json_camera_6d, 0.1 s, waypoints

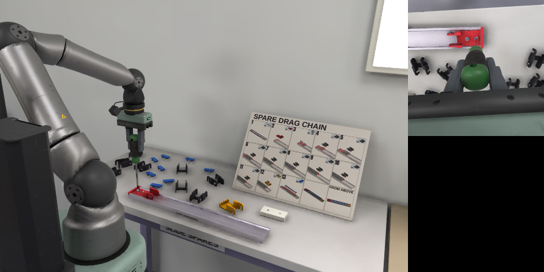R -230 36 1162, -2 95 32, -90 -16 41, 32. Base. Camera 603, 2 -95 -32
{"arm": {"position": [-0.230, 0.036, 1.162], "rotation": [-0.443, 0.283, -0.851, -0.897, -0.158, 0.414], "gripper": 0.032}, "base": [0.000, 0.000, 0.000]}

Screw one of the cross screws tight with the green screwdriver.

{"arm": {"position": [-0.230, 0.036, 1.160], "rotation": [0.097, 0.333, -0.938, -0.995, 0.011, -0.099], "gripper": 0.022}, "base": [0.000, 0.000, 0.000]}
